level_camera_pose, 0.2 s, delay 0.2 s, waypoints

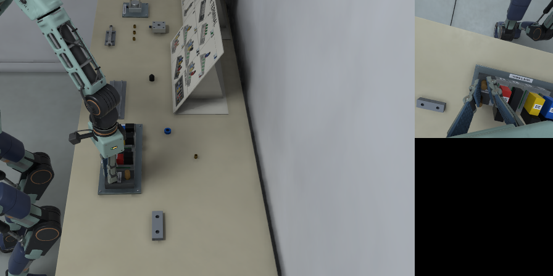R -209 1100 915, -1 100 0, -55 0 83, 17. Camera 1157, 5 71 70, 100 -7 0
R448775479499600500445500583017

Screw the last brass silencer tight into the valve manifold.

R448776478499600499526501597000
